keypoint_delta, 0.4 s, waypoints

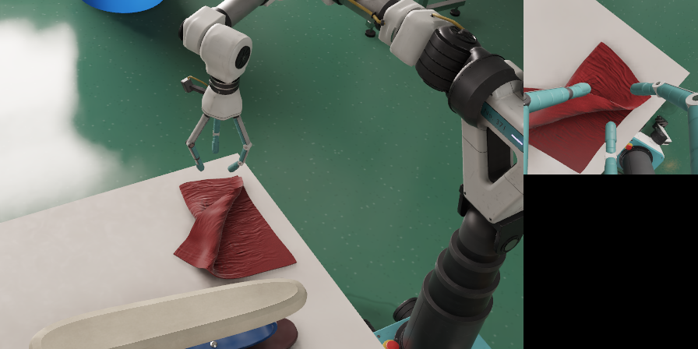R 49 1227 1316, 1 100 0, 83 0 56, 58, tips 0 -36 200, 30 18 200, -31 18 200. Base. Camera 1336, 8 69 72, 99 -12 0

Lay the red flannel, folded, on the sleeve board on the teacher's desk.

R500513512482500536517499464t500500500i500500500m500500500 B500500500
